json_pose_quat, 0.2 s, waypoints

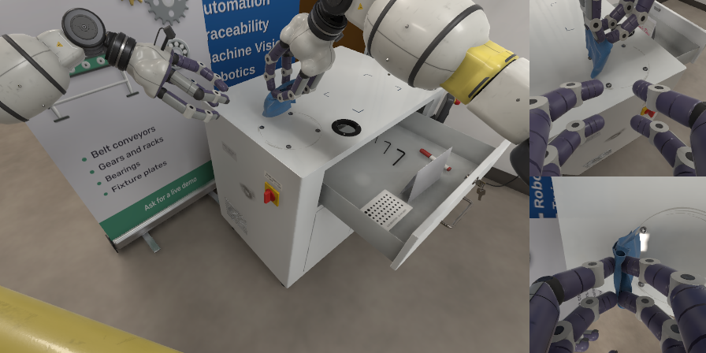R 931 200 986, 31 45 -84, -48 -69 -54, 0, tips 28 -12 235, 29 14 235, -29 11 235, -29 -13 234. L 805 366 981, 35 -74 -58, -90 -43 0, 40, tips 29 33 235, 29 -33 234, -29 -33 234, -29 33 235. Camera 149 23 1400, 67 20 -71, 29 -96 0
{"right": {"position": [0.931, 0.200, 0.986], "rotation": [0.271, -0.915, 0.286, -0.084], "gripper": 0.000, "thumb": [0.028, -0.012, 0.235], "index": [0.029, 0.014, 0.235], "middle": [-0.029, 0.011, 0.235], "ring": [-0.029, -0.013, 0.234]}, "left": {"position": [0.805, 0.366, 0.981], "rotation": [0.247, 0.750, -0.474, 0.389], "gripper": 0.040, "thumb": [0.029, 0.033, 0.235], "index": [0.029, -0.033, 0.234], "middle": [-0.029, -0.033, 0.234], "ring": [-0.029, 0.033, 0.235]}}

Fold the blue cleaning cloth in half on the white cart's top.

{"right": {"position": [0.927, 0.196, 0.978], "rotation": [0.266, -0.917, 0.286, -0.083], "thumb": [0.029, 0.009, 0.225], "index": [0.029, -0.016, 0.221], "middle": [-0.029, -0.017, 0.221], "ring": [-0.029, 0.014, 0.221]}}
